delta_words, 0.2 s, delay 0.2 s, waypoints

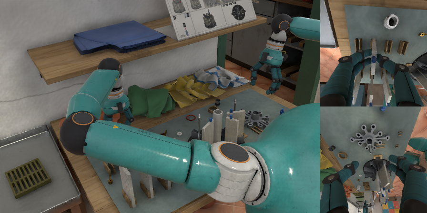R 355 565 1012, -22 97 -13, 51 0 -86, 69, tips 0 -44 146, 12 42 147, -12 43 146. L -174 605 816, 0 100 0, 86 0 51, 4, tips 0 11 145, 12 -10 146, -12 -10 146. Base. Camera 753, -3 53 85, 100 6 0

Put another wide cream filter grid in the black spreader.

R right 0 tipaway 0 open 1t500500500i500501500 L right 10 up 50 cw 8 close 4t500476486i500519491m500520490 B500500500
